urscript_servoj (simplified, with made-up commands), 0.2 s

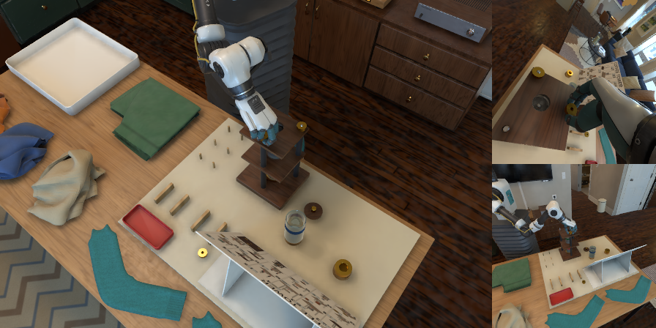R joints 44 15 91 21 -99 -7, 595 -304 298, 0 0 -100, 98 17 0, 20, tips 15 27 124, 25 61 126, 6 62 125, -10 43 56, -22 42 51. Torso joints 417. Base. Camera 1193 -683 1199, -50 27 -83, 51 86 -3
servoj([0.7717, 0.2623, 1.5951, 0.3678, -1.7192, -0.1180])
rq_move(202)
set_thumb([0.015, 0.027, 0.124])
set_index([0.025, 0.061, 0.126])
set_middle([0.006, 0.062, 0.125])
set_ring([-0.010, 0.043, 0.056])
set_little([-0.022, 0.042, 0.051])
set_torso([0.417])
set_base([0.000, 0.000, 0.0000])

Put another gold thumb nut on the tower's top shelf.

servoj([0.7599, 0.2616, 1.5968, 0.3667, -1.7092, -0.1188])
rq_move(243)
set_thumb([0.016, 0.039, 0.121])
set_index([0.023, 0.054, 0.124])
set_middle([0.006, 0.056, 0.123])
set_base([0.000, 0.000, -0.0001])
